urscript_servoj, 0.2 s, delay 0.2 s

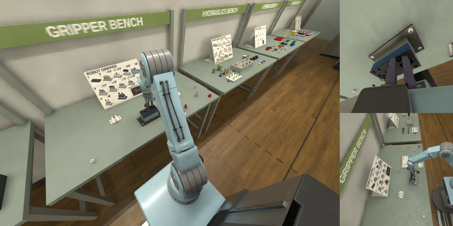R joints 14 36 0 99 -13 52 -4, 572 -127 97, 0 0 -100, -41 -91 0, 12. Torso joints 457. Base. Camera 3 135 665, 54 -43 -73, -62 -78 0
servoj([0.2414, 0.6355, -0.0050, 1.7261, -0.2283, 0.9058, -0.0642])
rq_move(213)
set_torso([0.457])
set_base([0.000, 0.000, 0.0000])

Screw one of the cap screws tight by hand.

servoj([0.3977, 0.6388, 0.2185, 1.7395, -0.4178, 0.9137, -0.7669])
set_base([0.000, 0.000, -0.0001])
